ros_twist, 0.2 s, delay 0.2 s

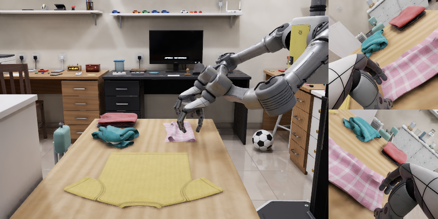R 615 -113 810, 3 0 -100, 100 6 3, 41, tips 14 22 134, 25 79 135, 7 79 135, -11 80 131. L 603 135 809, 3 0 -100, -100 -6 -3, 42, tips 14 -22 135, 25 -81 136, 6 -80 135, -11 -80 131. Base. Camera 679 1485 1222, 3 -97 -24, -100 -3 0

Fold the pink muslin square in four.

right_twist: {linear: {x: -0.001, y: 0.002, z: -0.049}, angular: {x: 0.00, y: 0.00, z: 0.00}}
right_gripper: {position: 0.040}
right_thumb: {thumb_x: 0.000, thumb_y: 0.000, thumb_z: 0.000}
right_index: {index_x: 0.000, index_y: 0.000, index_z: 0.000}
right_middle: {middle_x: 0.000, middle_y: 0.000, middle_z: 0.000}
right_ring: {ring_x: 0.000, ring_y: 0.000, ring_z: 0.000}
left_twist: {linear: {x: 0.000, y: 0.003, z: -0.048}, angular: {x: 0.00, y: 0.00, z: 0.00}}
left_gripper: {position: 0.040}
left_thumb: {thumb_x: 0.000, thumb_y: 0.013, thumb_z: 0.001}
left_index: {index_x: 0.000, index_y: 0.000, index_z: 0.000}
left_middle: {middle_x: 0.000, middle_y: 0.000, middle_z: 0.000}
left_ring: {ring_x: 0.000, ring_y: 0.000, ring_z: 0.000}
cmd_vel: {linear: {x: 0.000, y: 0.000}, angular: {z: 0.00}}
